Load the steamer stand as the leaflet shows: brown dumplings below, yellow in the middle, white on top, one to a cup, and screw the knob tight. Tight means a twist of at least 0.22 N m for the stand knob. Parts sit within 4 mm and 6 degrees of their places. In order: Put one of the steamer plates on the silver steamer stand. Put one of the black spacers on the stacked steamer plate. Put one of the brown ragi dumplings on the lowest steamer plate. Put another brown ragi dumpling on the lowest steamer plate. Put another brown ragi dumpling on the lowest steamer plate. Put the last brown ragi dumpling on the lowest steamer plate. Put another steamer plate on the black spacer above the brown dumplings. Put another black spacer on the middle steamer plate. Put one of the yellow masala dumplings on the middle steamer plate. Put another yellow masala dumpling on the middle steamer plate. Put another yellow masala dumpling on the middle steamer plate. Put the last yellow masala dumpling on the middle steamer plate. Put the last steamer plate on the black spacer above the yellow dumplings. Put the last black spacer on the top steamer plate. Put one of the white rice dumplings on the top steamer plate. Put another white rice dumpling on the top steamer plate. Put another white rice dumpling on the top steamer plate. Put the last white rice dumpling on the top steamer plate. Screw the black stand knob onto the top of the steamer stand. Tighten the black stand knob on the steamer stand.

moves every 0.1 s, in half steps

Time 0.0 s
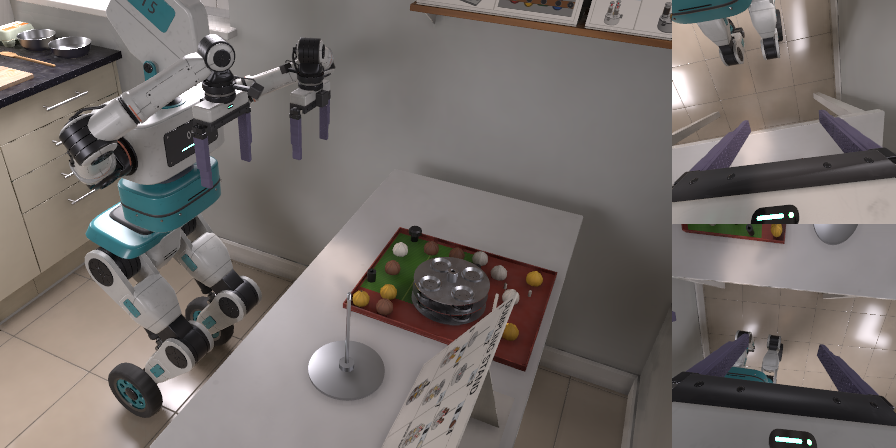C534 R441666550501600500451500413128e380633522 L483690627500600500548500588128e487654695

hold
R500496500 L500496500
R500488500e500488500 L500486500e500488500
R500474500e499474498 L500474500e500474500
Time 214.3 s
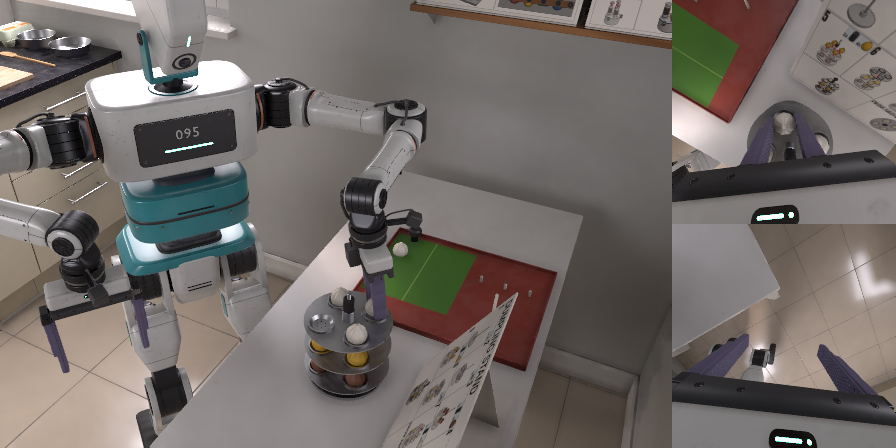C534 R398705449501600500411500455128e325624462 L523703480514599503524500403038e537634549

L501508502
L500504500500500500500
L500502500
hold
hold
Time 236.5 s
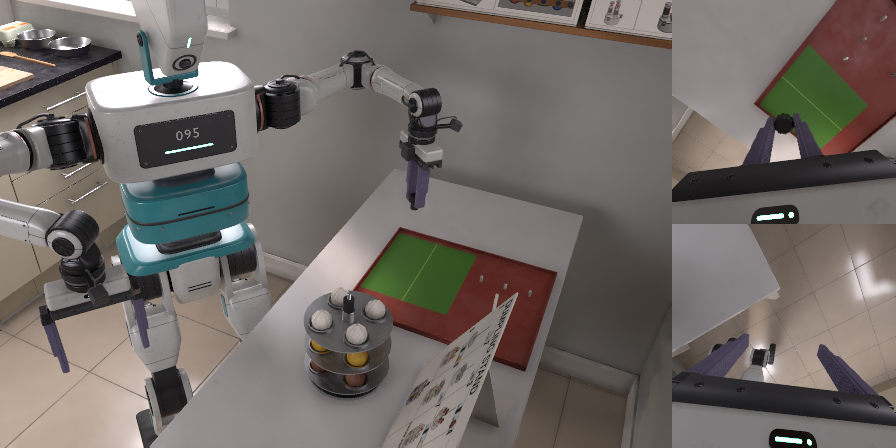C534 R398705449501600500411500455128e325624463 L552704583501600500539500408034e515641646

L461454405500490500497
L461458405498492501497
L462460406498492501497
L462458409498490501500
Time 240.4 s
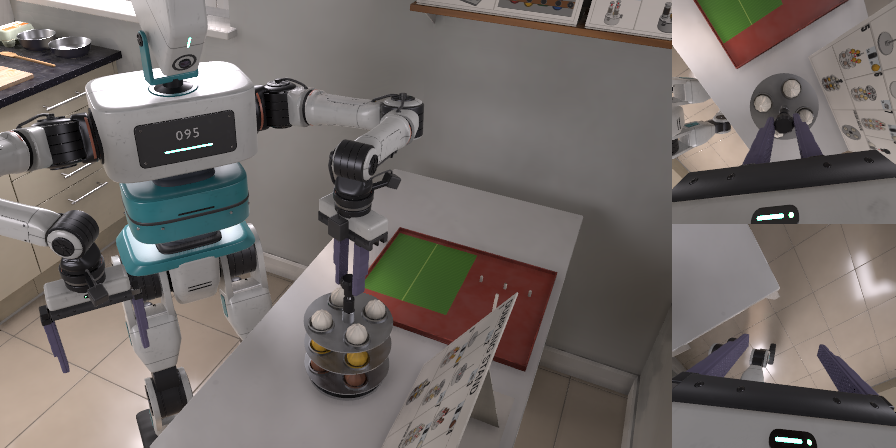C534 R398705449501600500411500455128e325624463 L508685476500600500569500428034e535630545

L500502500
hold
hold
L500502500
hold
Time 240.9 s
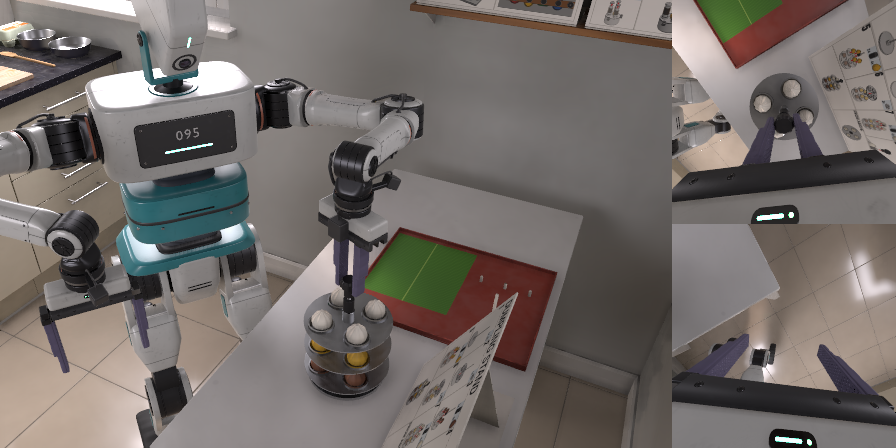C534 R398705449501600500411500455128e325624463 L508686476500600500569500428034e535630545

L498504501
hold
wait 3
L498502501
L498504501
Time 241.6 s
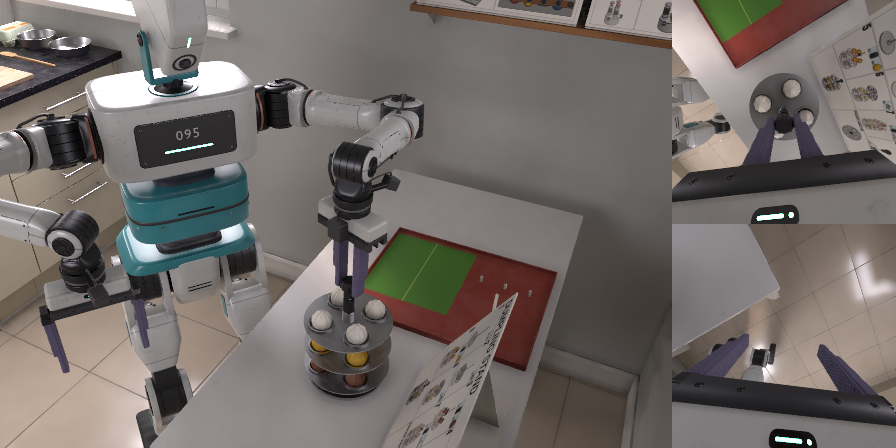C534 R398705448501600500411500455128e325624463 L508686476500600499569499428034e535630545

L498504501
L498504501
hold
hold
L498502501501508502500
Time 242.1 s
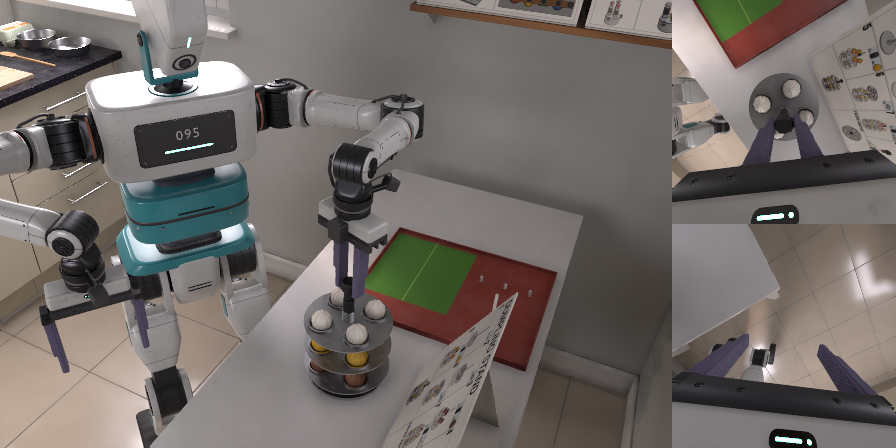C534 R398705449501600500411500455128e325624463 L508687476501600499569499428034e535630545

L498502501501518502497
L498502501500526500500
L498504501500534500500
L498504501501538502500
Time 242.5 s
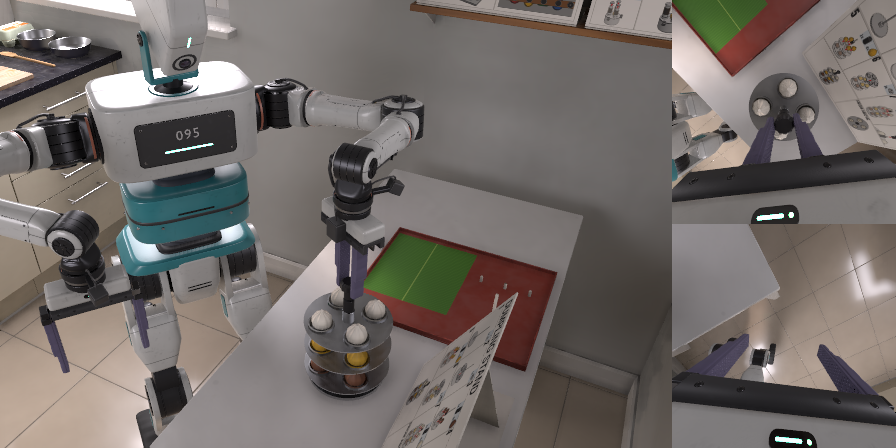C534 R398705449501600500411500455128e325624463 L509687476500600499555499416034e535631545

L500504503500538500497e500496500
L500504503500538500500
L500504503503540500500
L500504503503540500500
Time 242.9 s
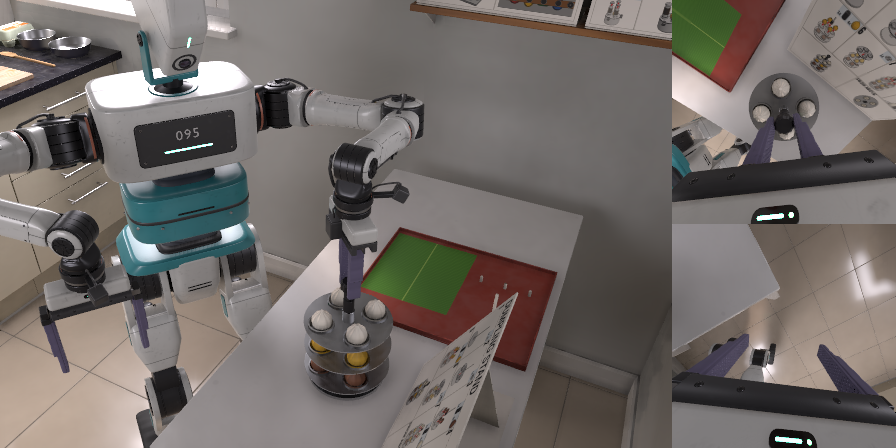C534 R398705448501600500411501455128e325624463 L509687476500600499528499404034e535630545

L500504503500538500500
L500504503500538500497
L500504503503538500500
L500504503503538500497
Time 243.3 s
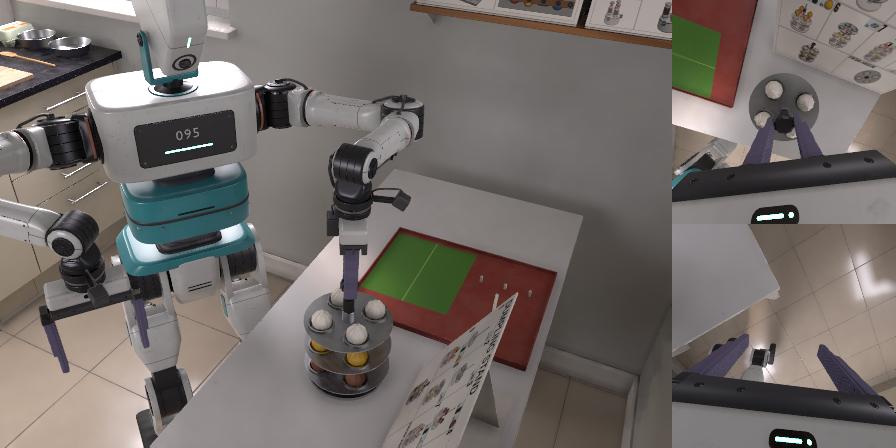C534 R398705449501600500411501455128e325624463 L509687476500600499500499400034e535631545

L500504503500538500500
L500504503500538500497
L500504503503538500500
L498504504503540500497
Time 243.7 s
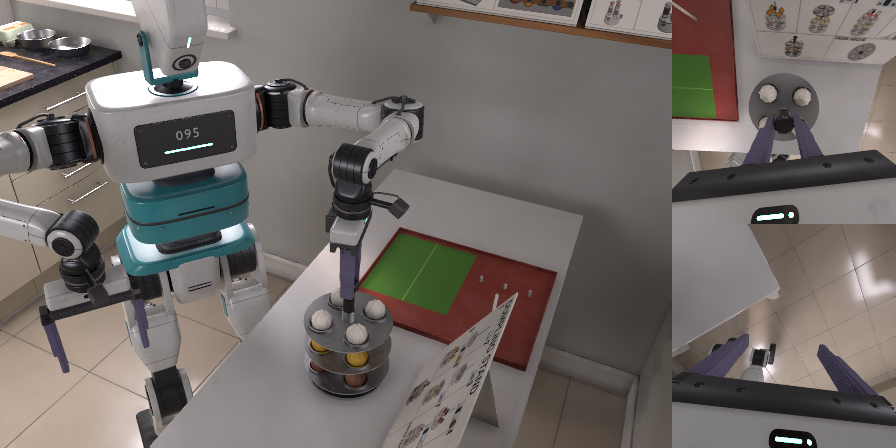C534 R398705449501600500411501455128e325624463 L509687475500600499471499404034e535631545

L498504504501540502500
L498504504501538502497
L498504504502538499497
L498504504502538499497
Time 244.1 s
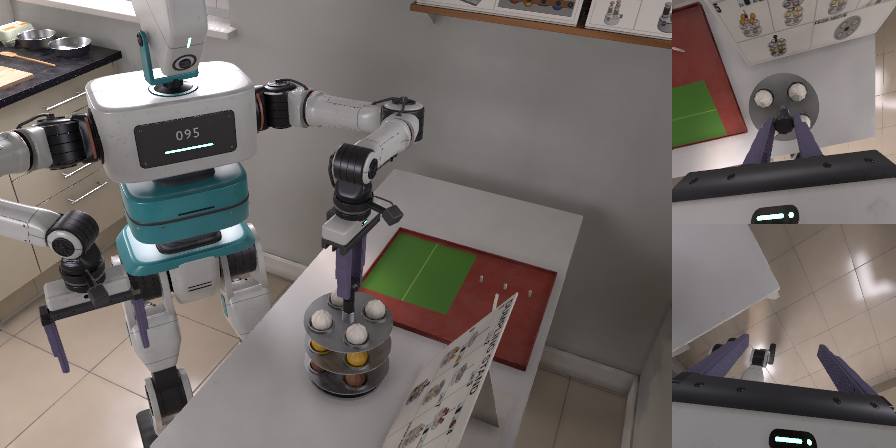C534 R398705448501600500411500455128e325624463 L509687475500600499445499416034e535632545

L500504503501538502500
L499502506501540502500
L499504506501540502497
L499504506503538500497
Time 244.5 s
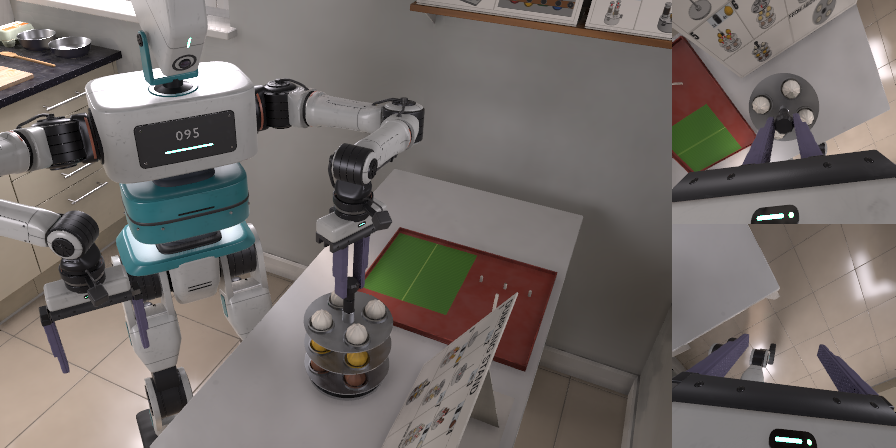C534 R398705448501600500411501455128e325624463 L509687475500600499423499436034e535632545

L501504504502536499497
L501504504500530500500
L500504503501522502500
L500504503503512500500
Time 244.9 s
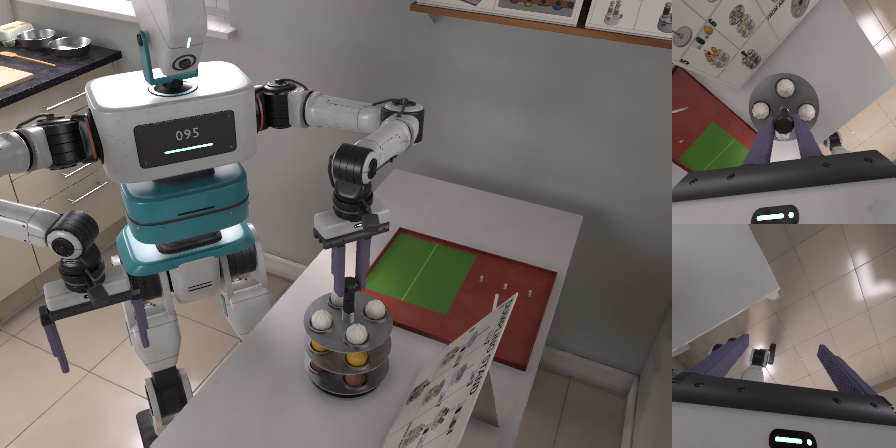C534 R398705448501600500411501455128e325624463 L508687475500600499412499453034e535632545

L500504503503504500497
L500504503500500500497
L500504503500500500497
hold
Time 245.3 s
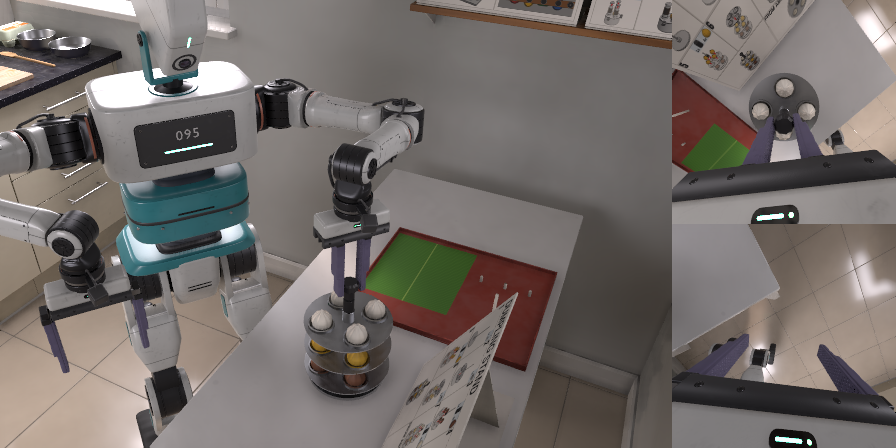C534 R398705449501600500411501455128e325624463 L508687475500600499410500456034e535632545

L500504503503502500497
L500504503501508502497
L500504503500516500500
L500504503500526500500
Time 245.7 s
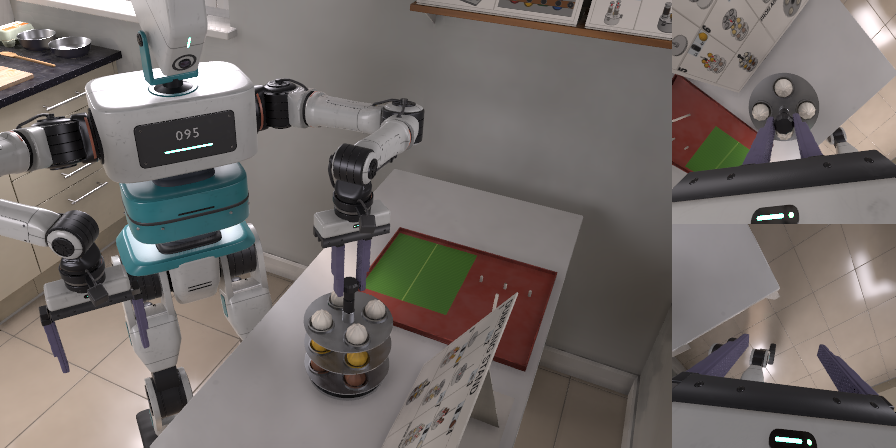C534 R398705448501600500411501455128e325624463 L508687475500600499408499460034e535632545

L500504503503534500500
L500504503503536500500
L500504503500536500500
L500504503500538500500
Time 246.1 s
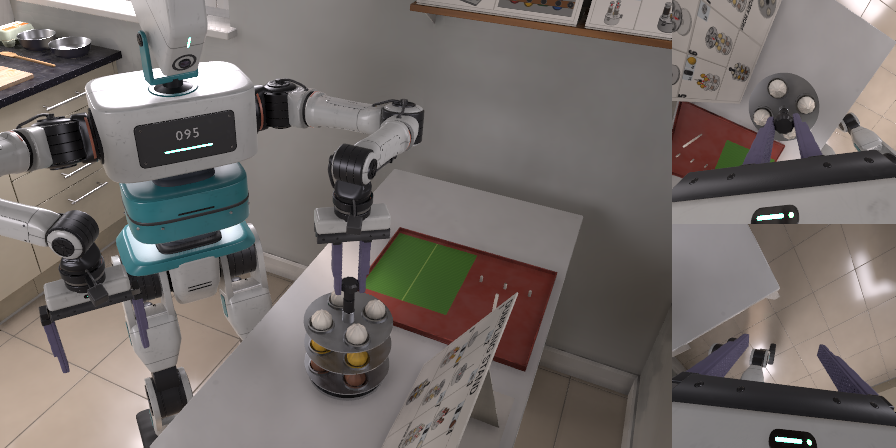C534 R398705448501600500411501455128e325624463 L508687475500600499401500487034e535633545

L500504503501538502500
L500504503503538500497
L500504503502538499500
L500504503500536500500e501496502
